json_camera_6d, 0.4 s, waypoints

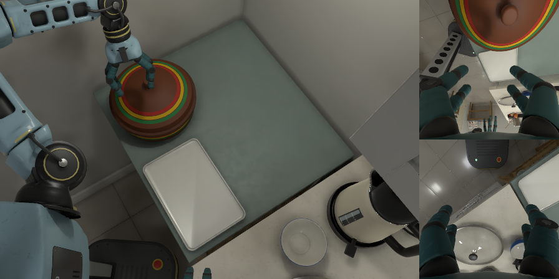R -27 343 723, 0 38 92, 6 -92 38, 112, tips 19 -66 131, 19 66 131, -19 66 131, -19 -66 131. L -196 -144 911, 12 72 69, 96 -27 11, 64, tips 18 40 131, 19 -40 131, -19 -40 131, -19 40 131. Base. Camera 1898, 0 -38 -93
{"right": {"position": [-0.027, 0.343, 0.723], "rotation": [-0.998, -0.060, 0.023, 0.064, -0.922, 0.381], "gripper": 0.112, "thumb": [0.019, -0.066, 0.131], "index": [0.019, 0.066, 0.131], "middle": [-0.019, 0.066, 0.131], "ring": [-0.019, -0.066, 0.131]}, "left": {"position": [-0.196, -0.144, 0.911], "rotation": [-0.266, -0.642, 0.719, 0.956, -0.270, 0.113], "gripper": 0.064, "thumb": [0.018, 0.040, 0.131], "index": [0.019, -0.040, 0.131], "middle": [-0.019, -0.040, 0.131], "ring": [-0.019, 0.040, 0.131]}, "base": [0.000, 0.000, 0.000]}

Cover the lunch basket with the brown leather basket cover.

{"done": true}
